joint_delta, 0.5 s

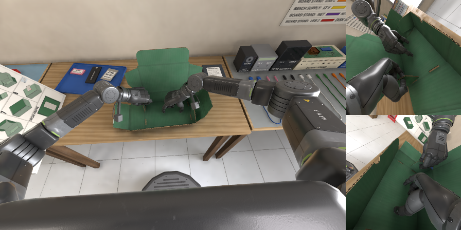R joints 68 27 -93 79 99 -44 -48, 461 -28 797, 1 0 -100, 5 100 0, 48, tips 15 6 125, 16 93 126, 7 43 73, -10 40 65, -21 40 58. L joints 42 40 -57 96 66 -48 -46, 491 117 830, 35 1 -94, -17 98 -5, 0, tips 17 -38 105, 19 -52 108, 6 -45 62, -10 -43 56, -22 -42 51. Torso joints 328. Base. Head -3 58. Camera 66 -3 1405, 52 -3 -85, -6 -100 0

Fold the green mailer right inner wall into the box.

R490497496486498502491505t500495500i499499500m500500500r500500499l500500500 L484493491479498519480501t503487492i503515489m500500500r500500500l501501501 T499 B500500500
